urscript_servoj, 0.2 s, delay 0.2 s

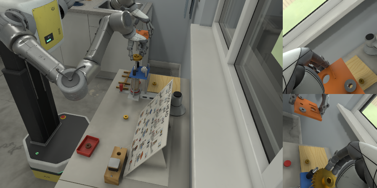R joints 60 35 -41 120 60 -85 29, 597 -3 323, 1 1 -100, 62 79 2, 51, tips 13 15 134, 26 82 135, 7 81 135, -11 46 60. L joints 117 80 -124 138 53 -53 95, 572 251 340, 0 0 -100, -100 -1 0, 91, tips 10 2 134, 25 -106 136, 7 -105 136, -11 -106 131. Torso joints 729. Base. Camera 779 -954 816, -12 78 -61, 98 19 5
servoj([1.0411, 0.6054, -0.7227, 2.0913, 1.0393, -1.4920, 0.5075]) # right
rq_move(131) # right
set_thumb([0.013, 0.015, 0.134]) # right
set_index([0.026, 0.082, 0.135]) # right
set_middle([0.007, 0.081, 0.135]) # right
set_ring([-0.011, 0.046, 0.060]) # right
servoj([2.0502, 1.4009, -2.1709, 2.4036, 0.9230, -0.9242, 1.6536]) # left
rq_move(31) # left
set_thumb([0.010, 0.002, 0.134]) # left
set_index([0.025, -0.106, 0.136]) # left
set_middle([0.007, -0.105, 0.136]) # left
set_ring([-0.011, -0.106, 0.131]) # left
set_torso([0.729])
set_base([0.000, 0.000, 0.0000])

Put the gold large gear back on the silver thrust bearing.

servoj([1.0315, 0.6031, -0.7298, 2.0912, 1.0283, -1.4850, 0.5052]) # right
rq_move(167) # right
set_thumb([0.013, 0.037, 0.130]) # right
set_index([0.025, 0.071, 0.133]) # right
set_middle([0.006, 0.071, 0.133]) # right
servoj([2.0521, 1.4015, -2.1706, 2.4045, 0.9250, -0.9254, 1.6526]) # left
rq_move(68) # left
set_thumb([0.008, -0.020, 0.135]) # left
set_index([0.025, -0.097, 0.138]) # left
set_middle([0.006, -0.098, 0.136]) # left
set_ring([-0.011, -0.101, 0.132]) # left
set_base([0.000, 0.000, -0.0002])
